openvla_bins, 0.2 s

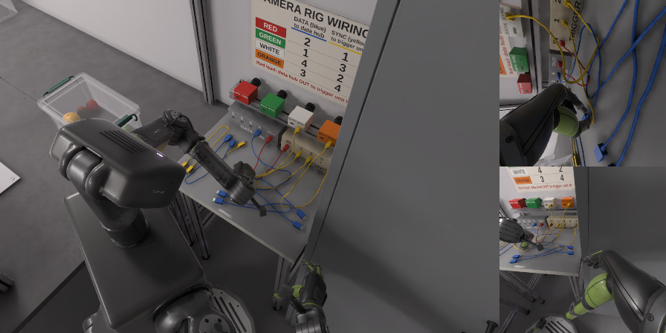R 112 300 952, -43 10 90, 71 -57 41, 96, tips 15 -12 123, 21 106 124, 4 106 125, -13 107 122, -28 104 102. L -49 50 1279, -49 17 85, -58 66 -47, 4, tips 15 -33 124, 16 -60 126, 7 -44 74, -10 -40 66, -21 -39 60. Base. Camera 1085, -1 -58 -81

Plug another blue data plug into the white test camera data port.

128 128 128 128 128 128 255 128 128 128 128 128 128 128 128 128 128 128 128 128 128 128 128 130 130 128 128 128 0 128 126 128 129 132 127 128 128 128 128 128 128 128 128 128 128 128 128
